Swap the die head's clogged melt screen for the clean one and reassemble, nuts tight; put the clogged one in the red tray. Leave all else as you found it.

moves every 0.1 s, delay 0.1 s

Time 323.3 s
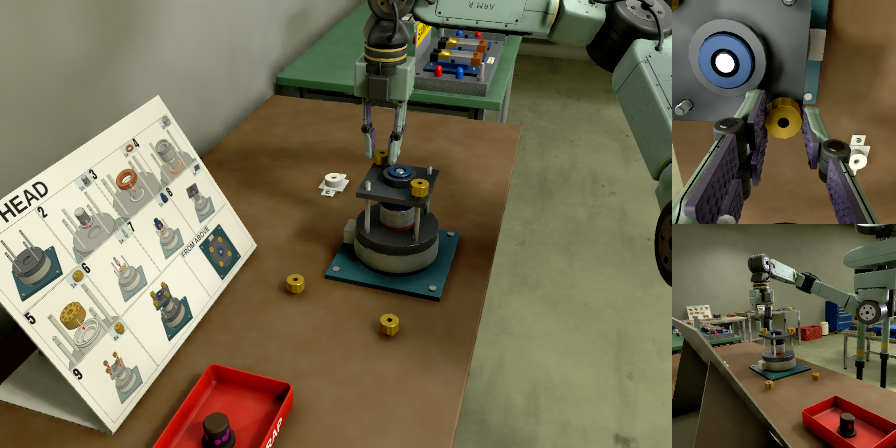C534 R519617480500600500413500550026e608571480

R501499499499554500500
R501499499500552500500
R501499499500534500500
hold
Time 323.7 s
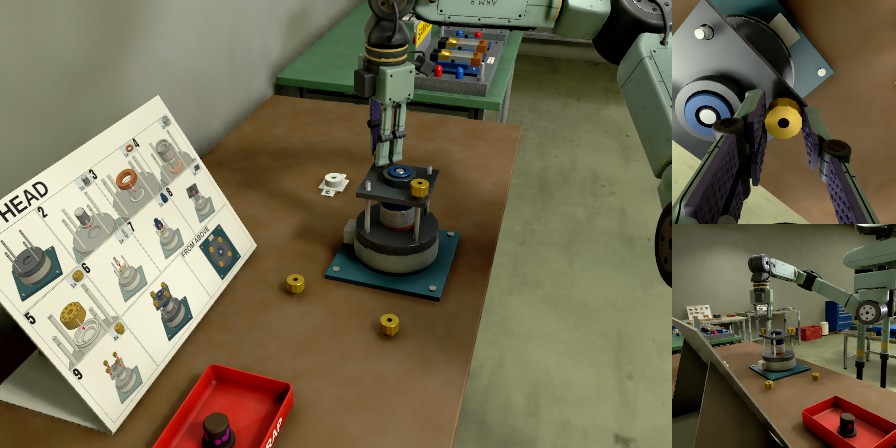C534 R519617480500600501459499591027e609568478

R500499499499504500500
Re499503502
hold
hold
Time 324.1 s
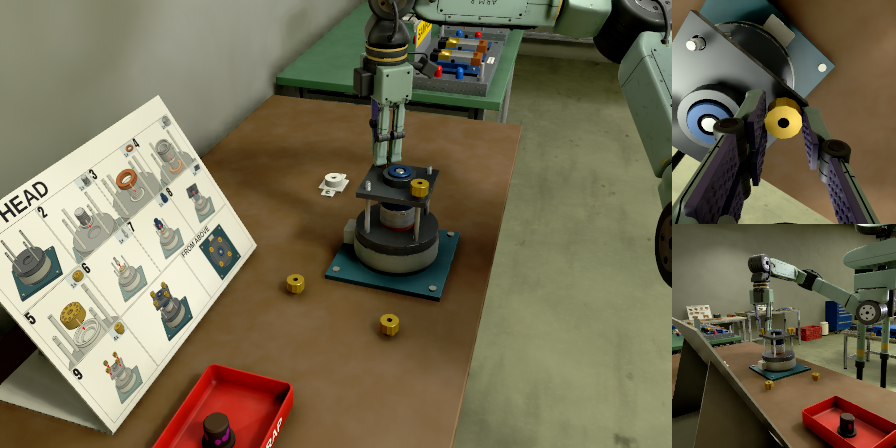C534 R519617480500600500465500594026e609567478

R500499499500500500515
R500499499500500500511
hold
hold
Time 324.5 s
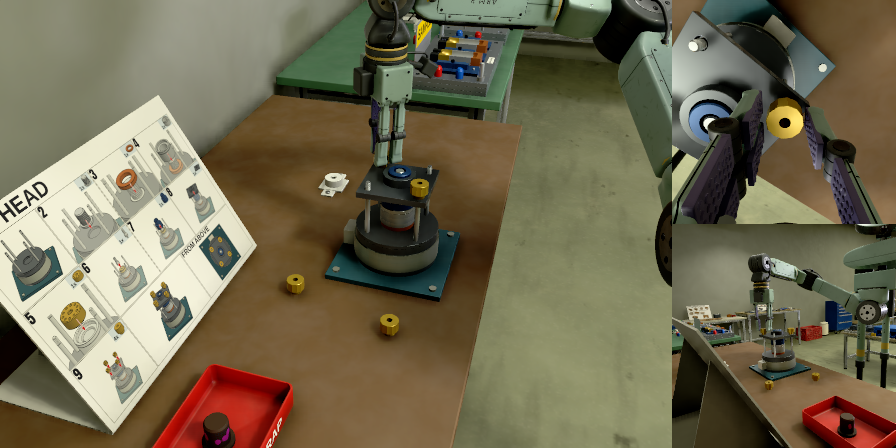C534 R519617480500600500465500594035e609567478

R500499500
R500491500
R500484499500498500500
R501485496500493500500
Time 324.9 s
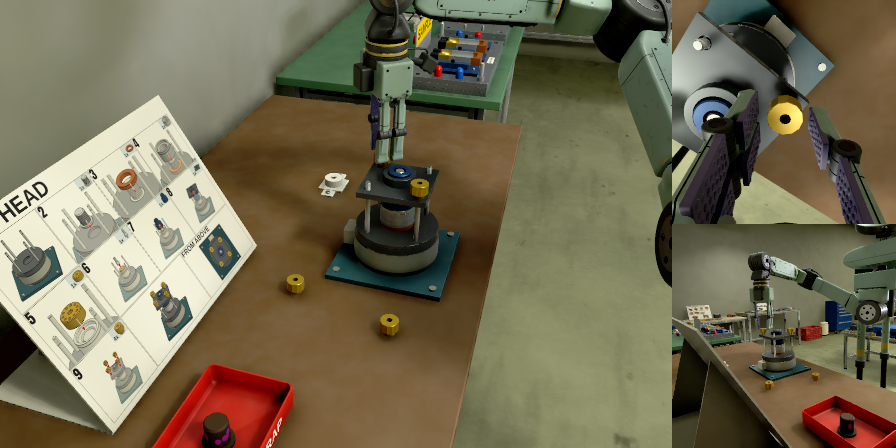C534 R519614480500600500465500594037e608567477

R501489492500488500512
R501492483500484499500
R500494475500482499500
R499495469500482500500
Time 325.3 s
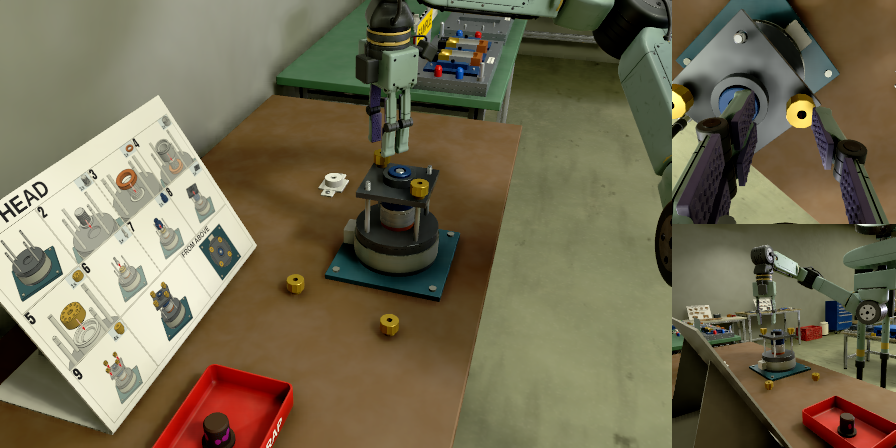C534 R519609473500600500445500583049e608565476

R500497466500482500500
R500499465500482500500
R500502463500482500500
R500504464499482500500e491505502
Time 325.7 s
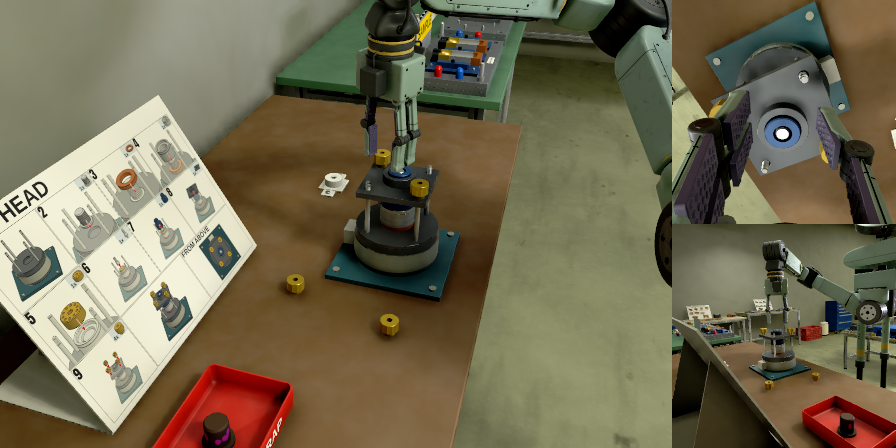C534 R518609460500600501426499568049e606564476

R500506464499482500500e489507503
R500509465499482500500
R500511466500482500500
R500515467500482500500
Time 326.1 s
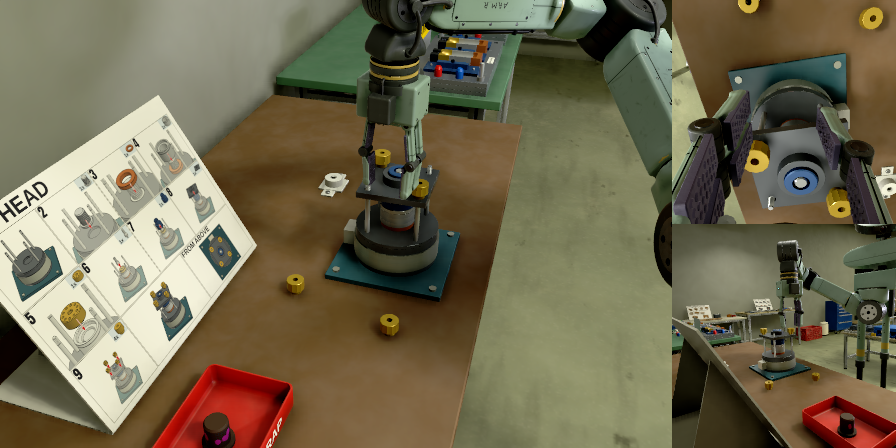C534 R518612444500600500411500545049e602566477

R501518468499482500500
R500522472499482500500
R500525475500482500500
R500527478500482500500
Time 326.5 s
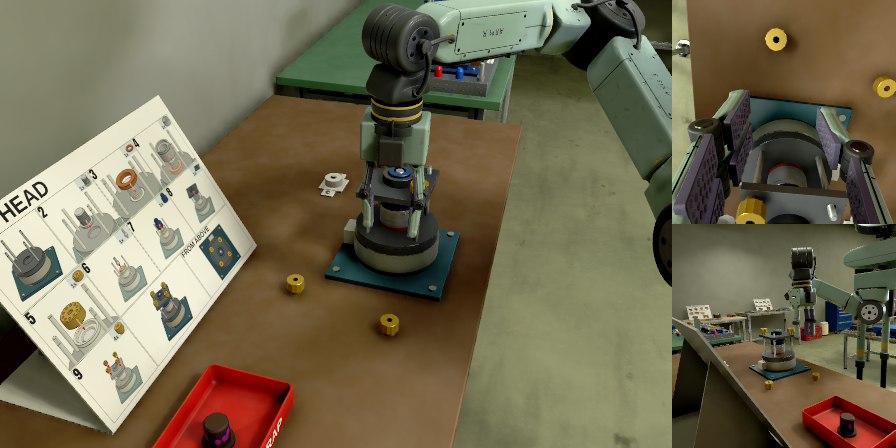C534 R518620431500600500402500519049e595570477

R500530480499482500500e484519504
R500531485499483500500e487521505
R500533489500483500500e488521504
R500533493500482500500
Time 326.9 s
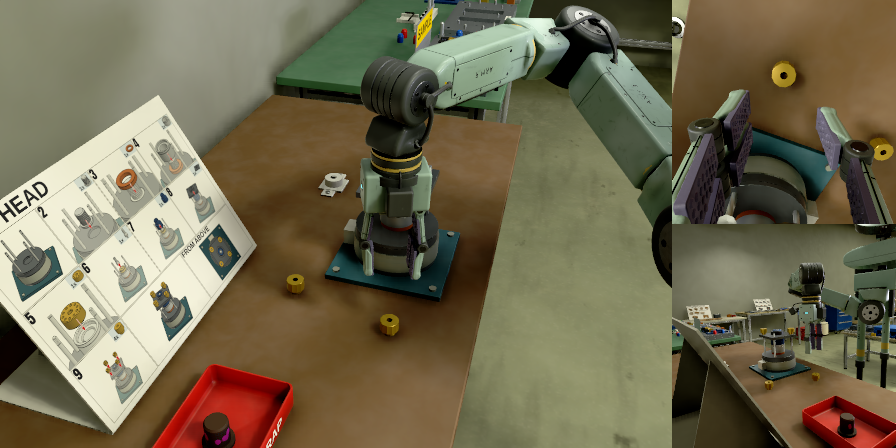C534 R518636423500600500401500489049e587579480

R499531496500483500500
R500525498500487500500
R501519499500491500500
R500510500
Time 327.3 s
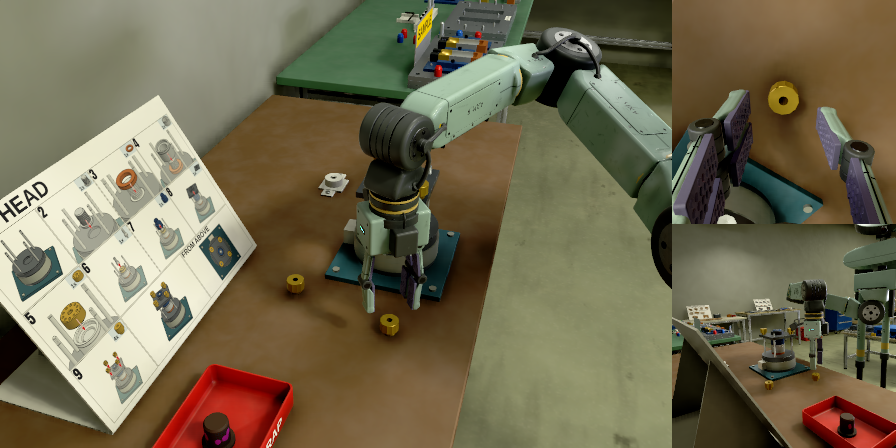C534 R517646421500600500405500470049e585585481

R500503500
hold
hold
R499507500500500500489
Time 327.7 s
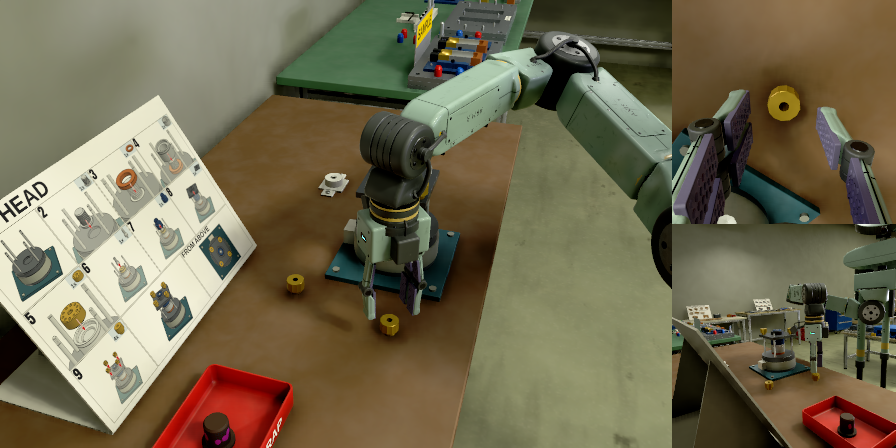C534 R518648421500600500405500468049e585586481

R499514499
R499516499
R500514500
R500509500
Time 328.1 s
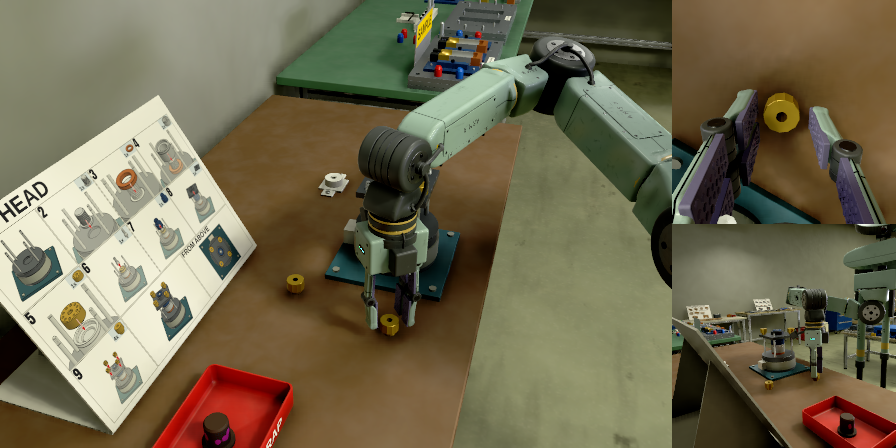C534 R517653421500600500405500468038e584588481

hold
hold
R501499500500500500480
hold
R500500500
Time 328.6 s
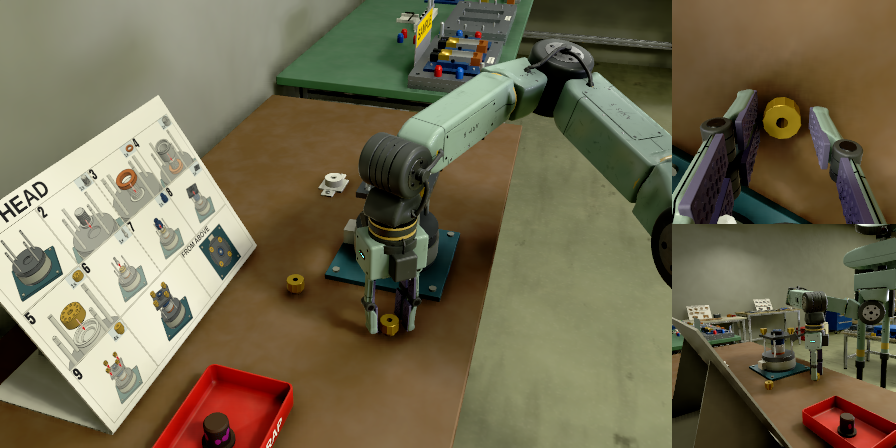C534 R517655421500600500405500468035e584589482

hold
hold
hold
hold
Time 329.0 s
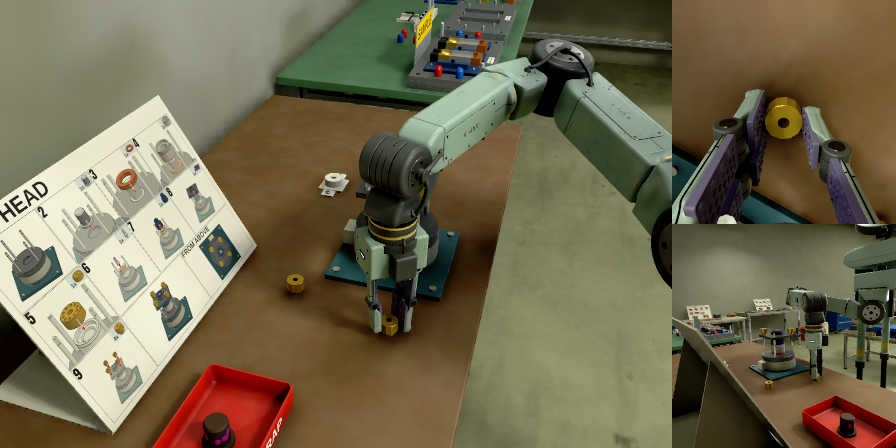C534 R517655421500600500405500468027e584589482

hold
R500499500
R500495500
R500490500
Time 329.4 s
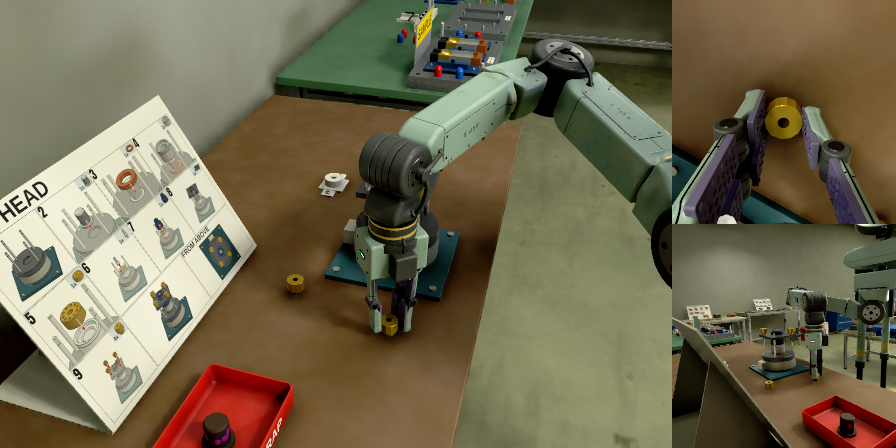C534 R517655421500600500405500468026e584589482

R500484500
R500479500
R500479500
R500483500
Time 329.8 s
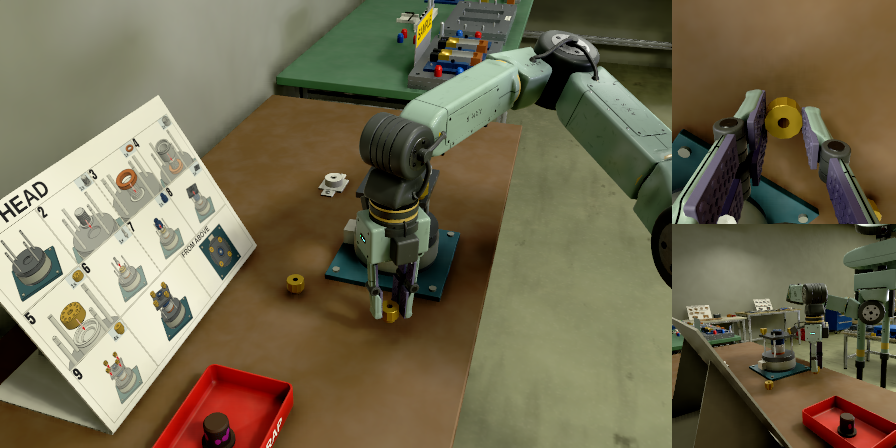C534 R517647421500600500405500468026e585586481

R499491500
hold
hold
hold
R500495500500492501500
